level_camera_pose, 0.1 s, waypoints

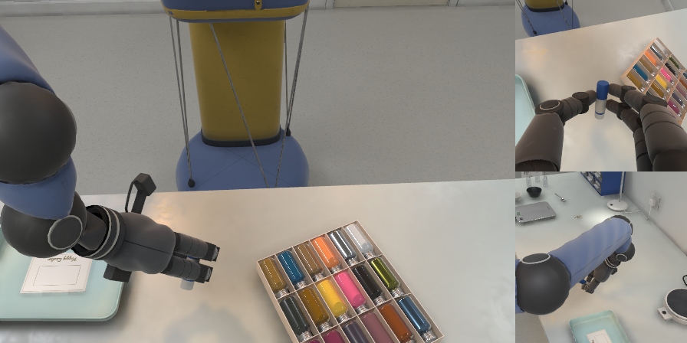R -101 578 336, 42 85 33, 87 -26 -43, 15, tips 0 -18 176, 15 20 178, -15 19 178. Camera 666, 0 75 66, 100 0 0
R475645334542585533587474457015t500500500i500500500m500500500

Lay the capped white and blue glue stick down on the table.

R475645335528593522594478473001t500508497i500494498m500492497
